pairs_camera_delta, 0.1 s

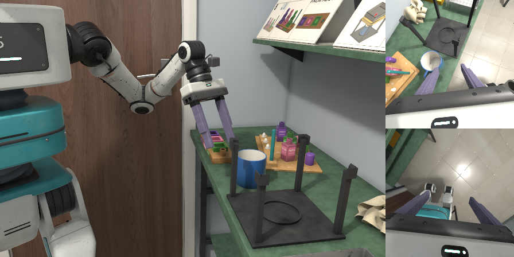R -388 -43 426, 0 95 32, -74 21 -64, 128. L 75 32 841, 30 95 -7, -77 20 -61, 71. Base. Camera 427, 1 -95 -32

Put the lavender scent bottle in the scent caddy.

R: position x=+1 y=+0 z=+0 rotation rx=+0.0 ry=+0.0 rz=+0.1 | L: position x=+1 y=+1 z=+0 rotation rx=+0.0 ry=+0.0 rz=+0.1 | base forward=+47 left=+2 turn_left=+6.1
